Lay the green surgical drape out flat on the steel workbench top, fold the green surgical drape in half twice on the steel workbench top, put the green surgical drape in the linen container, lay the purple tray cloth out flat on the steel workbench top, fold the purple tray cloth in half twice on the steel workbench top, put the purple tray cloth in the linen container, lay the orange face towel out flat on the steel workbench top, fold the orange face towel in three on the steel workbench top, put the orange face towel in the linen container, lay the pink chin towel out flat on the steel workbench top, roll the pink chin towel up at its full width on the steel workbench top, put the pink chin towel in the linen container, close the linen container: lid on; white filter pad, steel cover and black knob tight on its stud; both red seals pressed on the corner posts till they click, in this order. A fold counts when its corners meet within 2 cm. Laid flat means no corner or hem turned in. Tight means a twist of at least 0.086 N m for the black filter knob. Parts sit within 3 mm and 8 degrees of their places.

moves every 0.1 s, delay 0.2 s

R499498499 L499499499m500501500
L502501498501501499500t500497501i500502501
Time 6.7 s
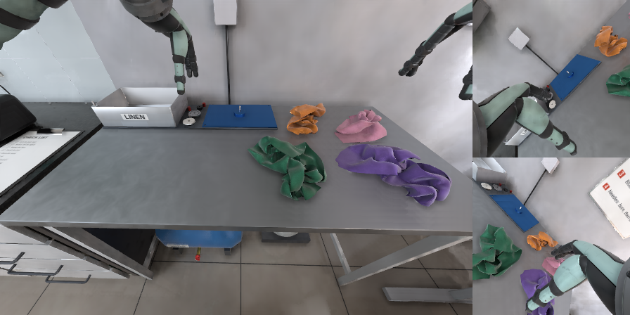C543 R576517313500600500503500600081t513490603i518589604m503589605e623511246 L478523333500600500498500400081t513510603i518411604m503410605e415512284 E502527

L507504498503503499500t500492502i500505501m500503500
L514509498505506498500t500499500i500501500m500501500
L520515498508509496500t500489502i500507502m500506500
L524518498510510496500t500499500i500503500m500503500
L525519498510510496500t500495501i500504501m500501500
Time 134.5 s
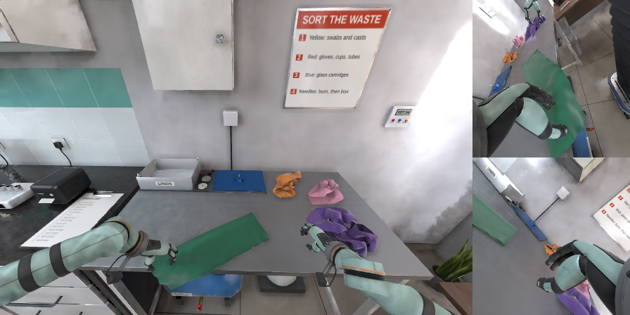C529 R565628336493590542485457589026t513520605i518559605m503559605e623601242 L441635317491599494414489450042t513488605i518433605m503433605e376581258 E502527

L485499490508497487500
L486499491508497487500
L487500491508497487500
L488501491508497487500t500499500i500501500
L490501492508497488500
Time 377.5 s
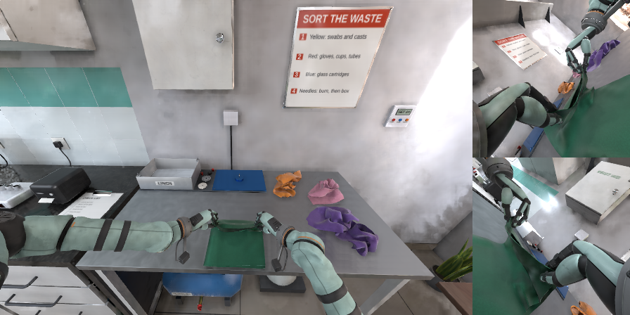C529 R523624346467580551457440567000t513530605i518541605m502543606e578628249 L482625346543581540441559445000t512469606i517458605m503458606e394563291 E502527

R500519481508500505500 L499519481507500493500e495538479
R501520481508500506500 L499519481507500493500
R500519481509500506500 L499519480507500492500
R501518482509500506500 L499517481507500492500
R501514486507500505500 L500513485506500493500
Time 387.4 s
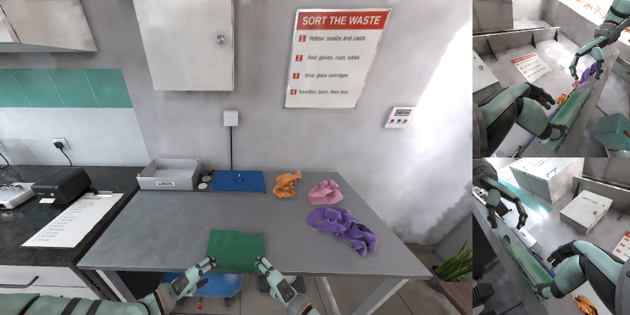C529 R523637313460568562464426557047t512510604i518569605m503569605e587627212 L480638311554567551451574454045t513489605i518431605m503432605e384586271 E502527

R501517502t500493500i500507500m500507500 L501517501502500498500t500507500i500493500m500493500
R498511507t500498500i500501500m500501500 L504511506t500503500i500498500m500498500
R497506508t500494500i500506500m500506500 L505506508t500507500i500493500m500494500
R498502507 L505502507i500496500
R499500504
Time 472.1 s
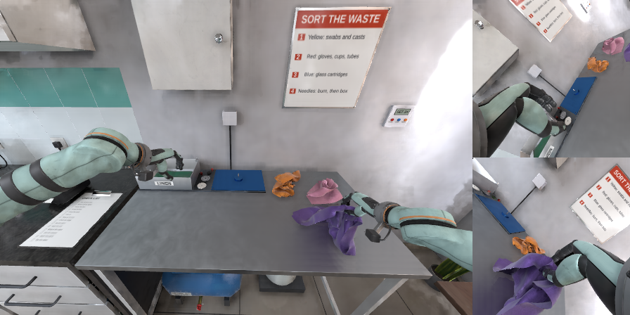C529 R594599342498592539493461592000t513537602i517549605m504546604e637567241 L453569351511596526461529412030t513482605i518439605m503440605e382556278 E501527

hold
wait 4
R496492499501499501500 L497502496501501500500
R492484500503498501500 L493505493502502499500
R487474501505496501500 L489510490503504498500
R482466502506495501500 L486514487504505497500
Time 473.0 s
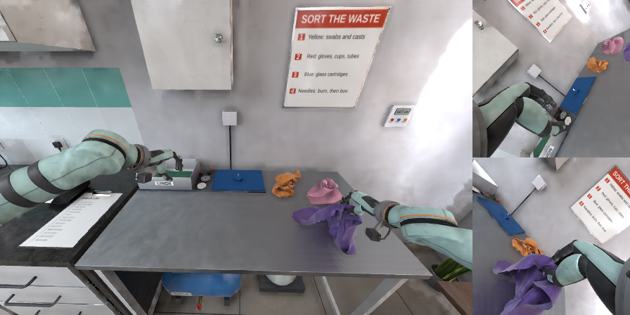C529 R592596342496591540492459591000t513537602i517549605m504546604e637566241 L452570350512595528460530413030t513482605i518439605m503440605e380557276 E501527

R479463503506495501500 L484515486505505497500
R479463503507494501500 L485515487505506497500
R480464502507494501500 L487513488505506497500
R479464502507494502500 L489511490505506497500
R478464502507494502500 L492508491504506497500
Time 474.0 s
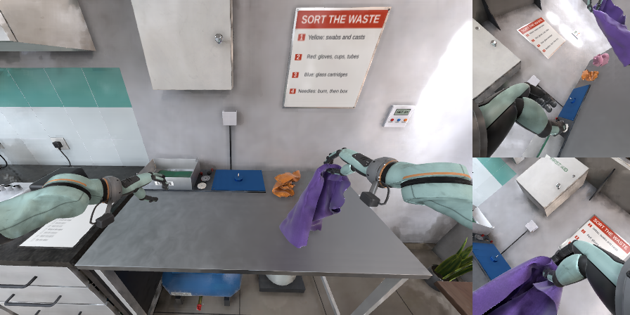C529 R568557347482579559478439576000t513537602i517549605m504546604e634560256 L442582342527588539449548428030t513482605i518439605m503440605e371560253 E501527

R475466502504496502500
R475467501505496502500
R474468501505495502500
R473468501504495502500
R473468501504496502500
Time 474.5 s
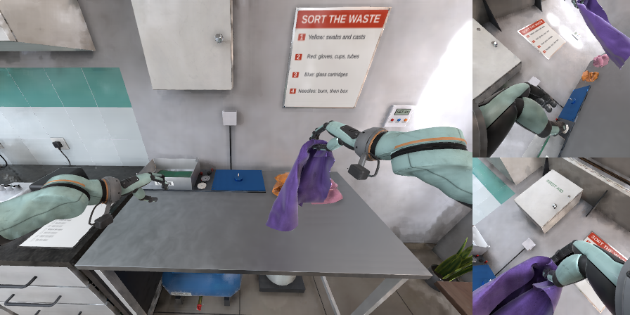C529 R555541348476574563474433569000t513537602i517549605m504546604e630557267 L442582342528588539449548428030t513482605i518439605m503440605e371560253 E501527

R472469502504496502500
R472469502505496502500
R473471502505496502500
R479477501504496501500
R486484499
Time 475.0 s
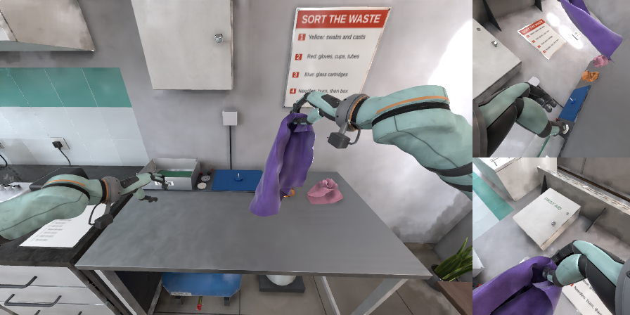C529 R539524350468569566471427562000t513537602i517549605m504546604e620552282 L442582342528588539449548428030t513482605i518439605m503440605e371560253 E501527

R494491498501499501500
hold
hold
R501499499
hold
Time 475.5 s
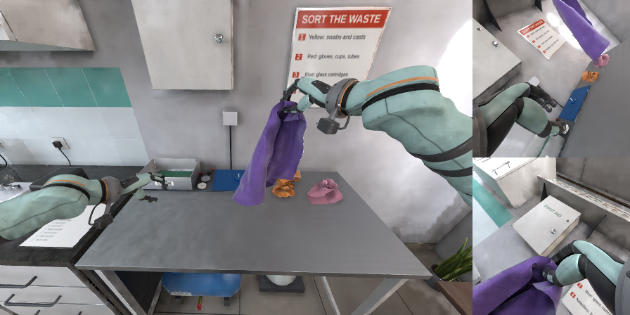C529 R534519350466567566470425559000t513537602i517549605m504546604e614549287 L442582342528588539449548429030t513482605i518439605m503440605e371560253 E501527

hold
hold
L501499499
hold
hold
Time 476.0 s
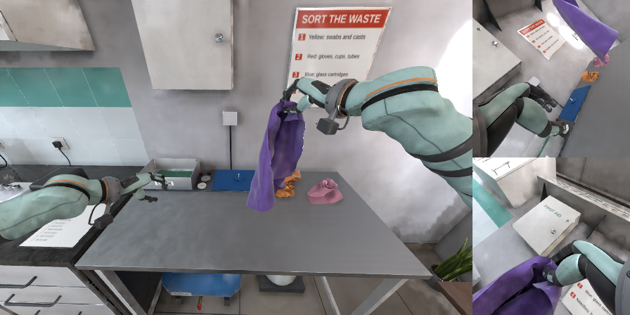C529 R534519351466567566470425559000t513537602i517549605m504546604e614549287 L442582342528588539449548429030t513482605i518439605m503440605e371560253 E501527

L501498498
hold
hold
hold
hold
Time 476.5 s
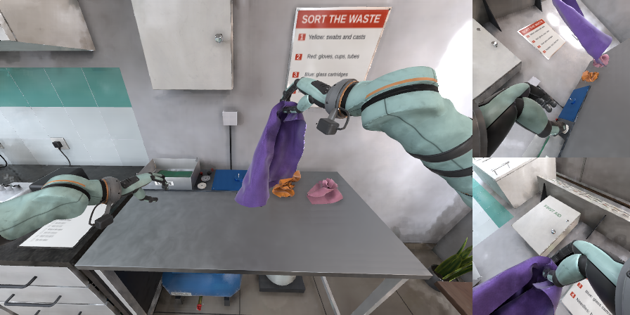C529 R534519351466567566470425559000t513537602i517549605m504546604e614549287 L442582342528588539449548429030t513482605i518439605m503440605e371560253 E501527

hold
hold
hold
hold
hold
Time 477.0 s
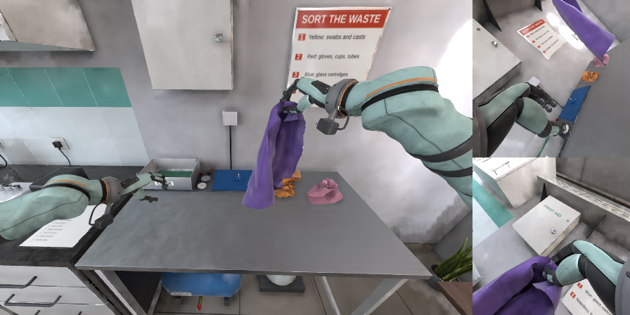C529 R534519351466567566470425559000t513537602i517549605m504546604e614549287 L442582342528588539449548429030t513482605i518439605m503440605e371560253 E501527

hold
hold
hold
hold
hold
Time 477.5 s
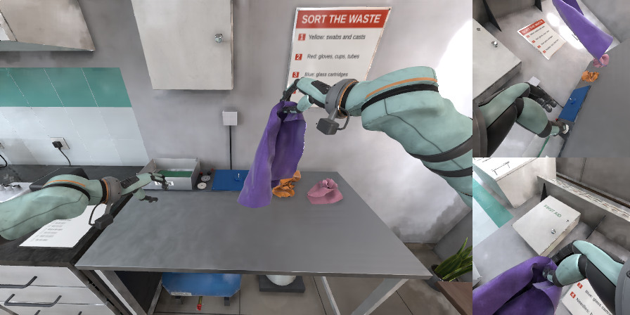C529 R534519351466567566470425559000t513537602i517549605m504546604e614549287 L442582342528588539449548429030t513482605i518439605m503440605e371560253 E501527

hold
hold
hold
hold
hold
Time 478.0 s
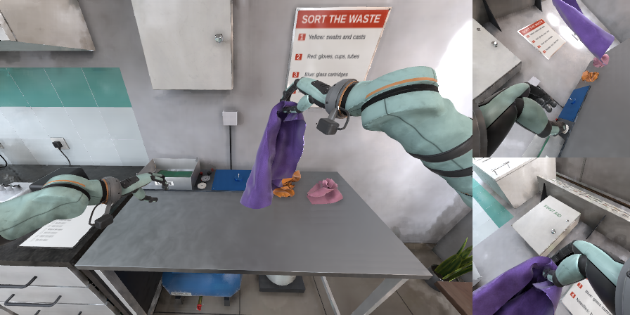C529 R534519351466567566470425559000t513537602i517549605m504546604e614549287 L442582342528588539449548429030t513482605i518439605m503440605e371560253 E501527

hold
hold
hold
hold
hold
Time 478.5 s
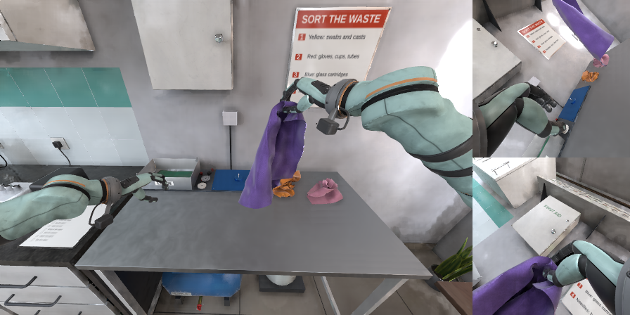C529 R534519351466567566470425559000t513537602i517549605m504546604e614549287 L442582342528588539449548429030t513482605i518439605m503440605e371560253 E501527

hold
hold
R500496498 L503500500498500498500
R500494498 L505502501496500496500
R500492499 L508504502493500493500
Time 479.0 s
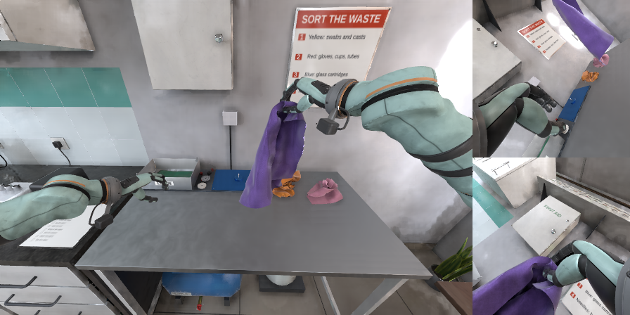C529 R534519350466567566470425559000t513537602i517549605m504546604e614549288 L443582342529588538450548428030t513482605i518439605m503440605e371560254 E501527

R500489499 L512506503491500489500
R500488499 L513506504490500488500
R499488498 L513505504490500488500
R500488498 L514505504490500489500
R500488498 L515505504490500488500
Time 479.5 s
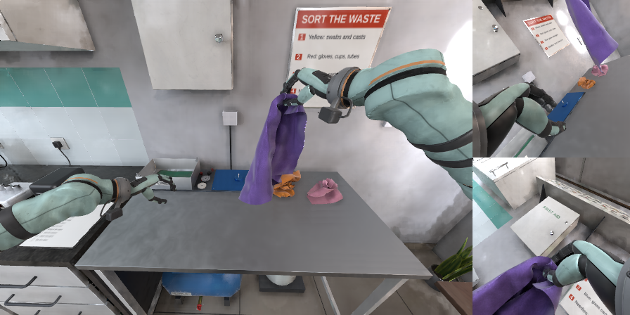C529 R533514351466567566470425559000t513537602i517549605m504546604e613546288 L448586343544586524457544421030t513482605i518439605m503440605e373565258 E501527

R500488498 L515504504490500488500
R500488498 L515504504490500489500
R500489499 L515503504490500489500
R500488499 L516503504490500488500
R500488498 L516502504490499488500
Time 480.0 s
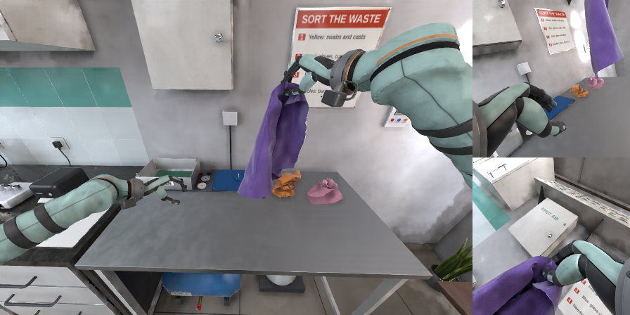C529 R533508350466567566470425559000t513537602i517549605m504546604e611542289 L458589346564576506467535412030t513482605i518439605m503440605e378574266 E501527

R499489498 L516501505490499488500
R499489498 L517501504490500488500
R500489498 L518501504491500488500
R501489498 L518500505493498487500
R500490498 L519499504494497486500
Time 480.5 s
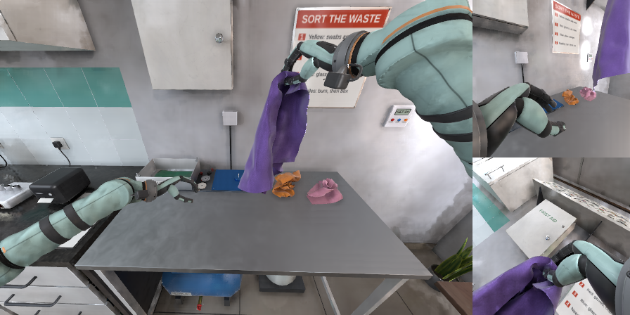C529 R532503350466567566470425559000t513537602i517549605m504546604e610539290 L467590348579561494473525407030t513482605i518439605m503440605e382579271 E501527

R500489499 L520499504494498486500
R500489499 L520498504494498486500
R500490498 L520498505494498485500
R499489498 L521498505494498485500
R499489498 L522497505494497486500
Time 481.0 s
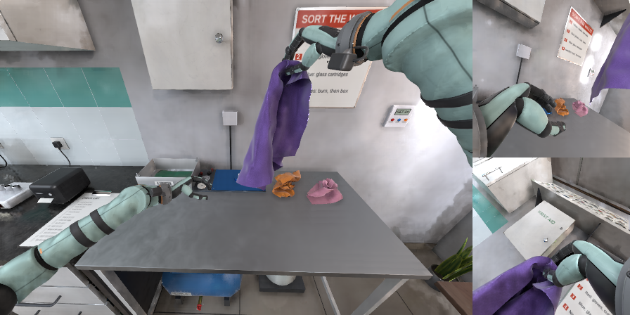C529 R532498350466567566470425559000t513537602i517549605m504546604e608535290 L478590352592537491483519403030t513482605i518439605m503440605e390589275 E501527

R500490498 L523496504494497486500
R500490499 L524496504494498486500
R499490499 L524496505494498486500
R499490498 L524495505494497485500
R500491498 L524494505494497485500
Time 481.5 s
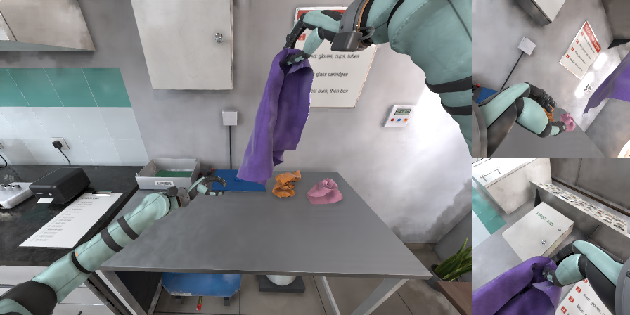C529 R531493350466567566470425559000t513537602i517549605m504546604e606532291 L491588355599509492491511401030t513482605i518439605m503440605e400598278 E501527

R500491498 L524493505494497486500
R499490498 L524493505495498487500
R499492498 L519494503496498490500
R500495499 L513496502497498493500
L506497500
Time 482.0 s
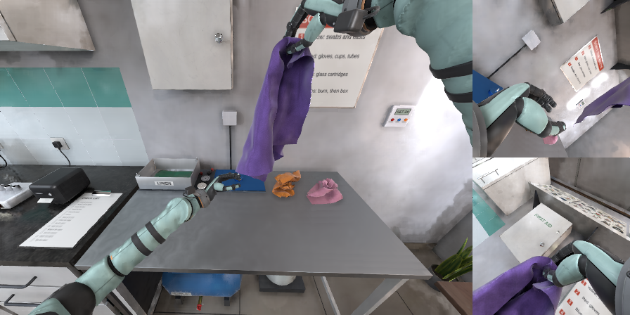C529 R531488350465567566470425559000t513537602i517549605m504546604e604529291 L504585358598482496496502400030t513482605i518439605m503440605e415607281 E501527

L501498499
R499498498 L499498499500500500500
hold
hold
hold
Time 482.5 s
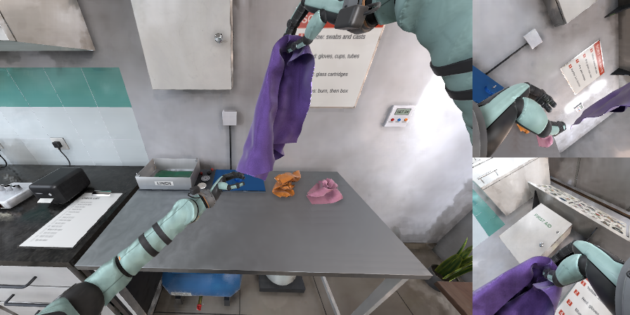C529 R531488350466567566470425559000t513537602i517549605m504546604e603529291 L506584359597478498498500400030t513482605i518439605m503440605e418608282 E501527

hold
L500498498
hold
hold
hold
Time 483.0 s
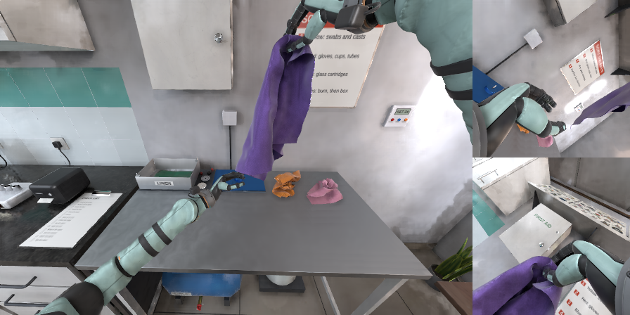C529 R531488350465567566470425559000t513537602i517549605m504546604e603529291 L506584359598478498498500400030t513482605i518439605m503440605e418608282 E501527

hold
hold
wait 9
L500499497499498499500
L501499494499496498500
L503498491498494497500
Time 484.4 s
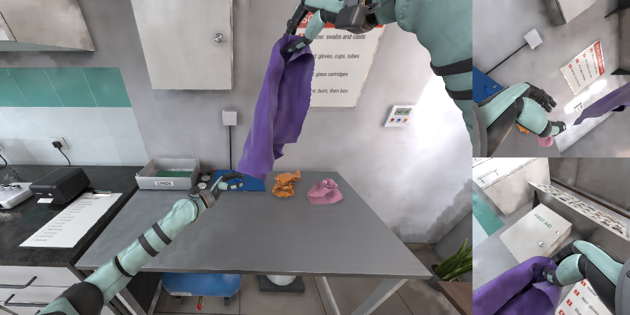C529 R531488350466567566470425559000t513537602i517549605m504546604e603529291 L506584359597478498498499400030t513482605i518439605m503440605e418608282 E501527

L503498489497492496500
L501500489497491496500
L502500490497490497500
L504499491496490497500
L505500491496490496500i500501500
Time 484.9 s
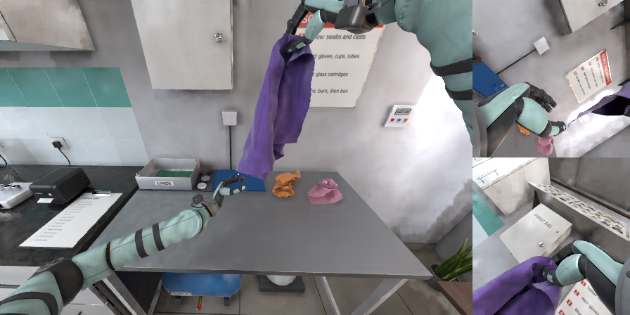C529 R531488350466567566470425559000t513537602i517549605m504546604e603529291 L508584355595472513512495401030t513482605i518439605m503440605e409596287 E501527

L505499492497490496500
L505499493497490497500
L506499494496491496500
L506499495496491496500t500499500
L506498496497490496500m500501500
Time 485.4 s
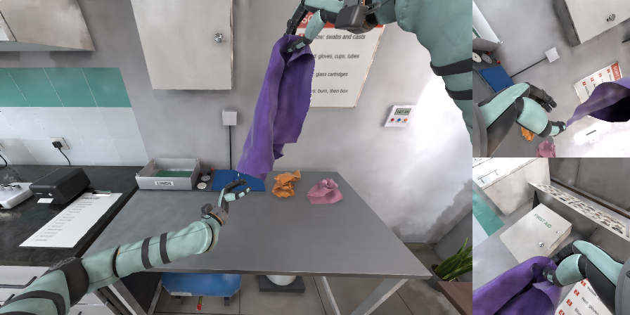C529 R531488350466567566470425559000t513537602i517549605m504546604e603529291 L510585352588467535532485406029t513482605i518440605m503440605e413598288 E501527

L506498496497490496500
L506498496497490496500
L507498497497491496500
L507498498498494498500
L507497499499497499500
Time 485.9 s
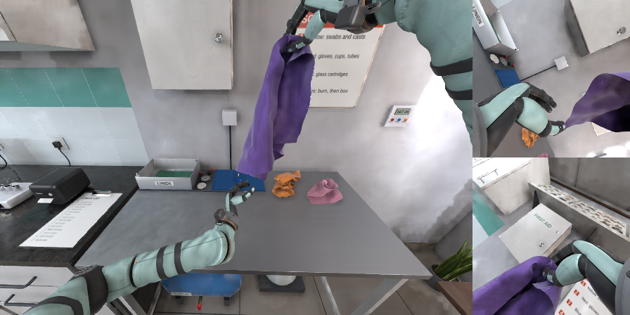C529 R531488350466567566470425559000t513537602i517549605m504546604e603529291 L514584351577464552547477415028t513481605i518440605m503440605e424605287 E501527

L507496501
L507495503
L508494504
L508493505
L509492506
